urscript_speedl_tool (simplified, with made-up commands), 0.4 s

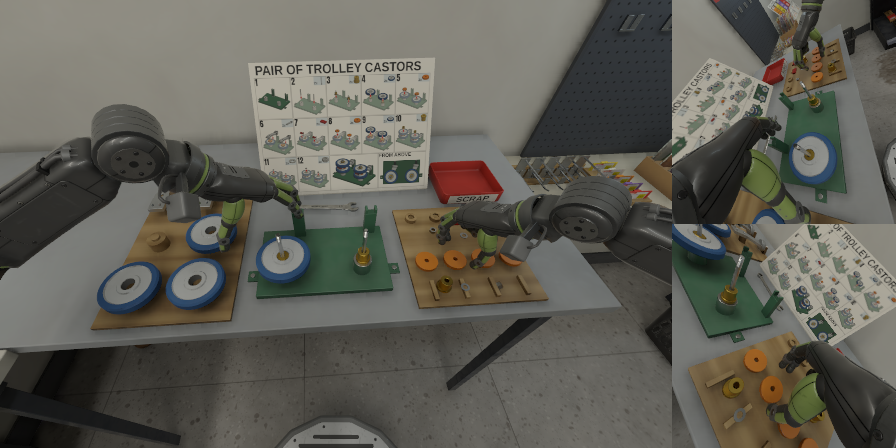R 238 444 330, -1 100 2, -56 -2 83, 56, tips 15 11 125, 24 82 125, 7 83 126, -10 40 66, -21 39 60. L -124 366 316, 2 100 0, -83 1 -56, 96, tips 15 20 119, 21 -113 120, 4 -114 121, -13 -114 117, -27 -109 99. Base. Head 0 48. Camera 488, 0 75 67, 100 0 0

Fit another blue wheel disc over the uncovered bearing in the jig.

right: speedl(in_tool([0.001, 0.001, 0.000, 0.00, 0.00, 0.00]), a=5)
right: rq_move(107)
right: set_thumb([0.000, 0.000, 0.000])
right: set_index([0.000, 0.000, 0.000])
right: set_middle([0.000, 0.000, 0.000])
right: set_ring([0.000, 0.000, 0.000])
right: set_little([0.000, 0.000, 0.000])
left: speedl(in_tool([-0.211, 0.121, 0.102, 0.01, -0.04, -0.13]), a=5)
left: rq_move(0)
left: set_thumb([0.000, 0.000, 0.000])
left: set_index([0.000, 0.000, 0.000])
left: set_middle([0.000, 0.000, 0.000])
left: set_ring([0.000, 0.000, 0.000])
left: set_little([0.000, 0.000, 0.000])
set_base([0.000, 0.000, 0.000])
set_head([0.00, 0.00])
